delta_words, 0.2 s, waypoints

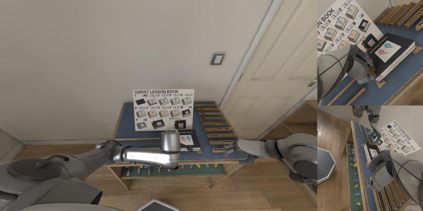R 361 526 207, 0 100 0, -82 0 57, 41, tips 14 22 134, 26 79 135, 7 79 135, -11 44 71. L 85 595 330, 0 100 0, -20 0 -98, 18, tips 16 -32 134, 25 -66 136, 7 -67 135, -11 -44 64. Base. Head 18 41. Camera 1465, 0 66 75, 100 0 0

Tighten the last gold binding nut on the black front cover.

R right 0 close 1t500500500i500500500r500500500 L right 0 cw 17 close 15t500489497i499507498m499505498r500499497 B500500500 E500500
